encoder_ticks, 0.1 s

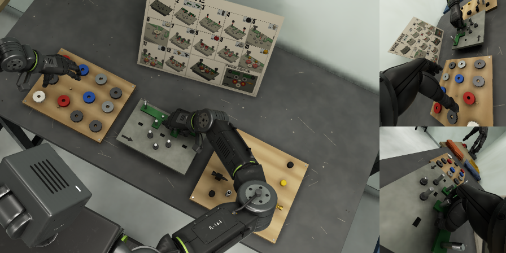R joints 77 35 -104 83 117 -42 -63, 509 -76 43, 1 2 -100, -3 100 1, 9, tips 14 24 90, 15 54 91, 5 38 53, -8 36 47, -18 35 43. L joints 72 81 -87 117 88 -42 -11, 450 281 144, 0 0 -100, -71 71 0, 81, tips 13 10 103, 18 -89 104, 3 -90 105, -11 -90 102, -24 -88 86. Torso joints 810. Base. Camera 34 -251 1396, 35 10 -93, 46 -89 8
2919,2448,864,2988,3380,1566,1329,9,14,24,90,15,54,91,5,38,53,-8,36,47,-18,35,43,2872,2967,1058,3385,3045,1569,1922,81,13,10,103,18,-89,104,3,-90,105,-11,-90,102,-24,-88,86,810,0,0,2048

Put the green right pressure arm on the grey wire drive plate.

2915,2444,869,2977,3385,1561,1321,0,14,35,86,17,43,85,5,38,53,-8,36,47,-18,34,43,2873,2967,1058,3384,3044,1569,1922,81,13,10,103,18,-89,104,3,-90,105,-11,-90,102,-24,-88,86,810,0,0,2048
